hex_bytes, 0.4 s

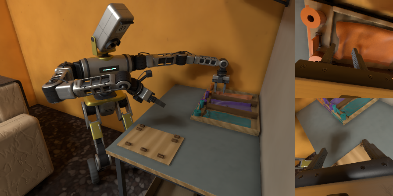R 36 383 763, 64 64 42, 55 0 -83, 100. L 526 537 1214, 4 100 -2, 88 -5 -47, 46. Base. Camera 1321, 0 44 90, 100 1 0

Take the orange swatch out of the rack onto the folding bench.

8008008008008008001868037D78EA800800800A1D800800800
